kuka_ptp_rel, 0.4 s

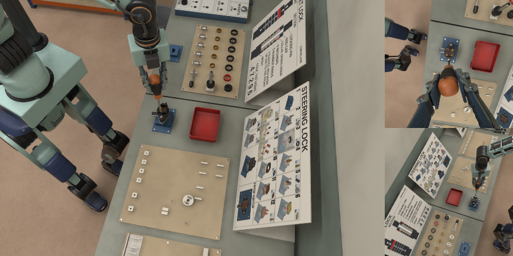R joints 2 12 31 115 -8 54 77, 395 173 1061, 0 0 -100, 71 71 0, 31. Torso joints 398. Base. Camera 762 -244 1768, -24 42 -87, 87 50 0

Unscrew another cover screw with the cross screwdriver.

PTP_REL {A1 -2.88, A2 -0.01, A3 -3.75, A4 0.77, A5 0.70, A6 -1.17, A7 21.13}
GRIP(21.6)
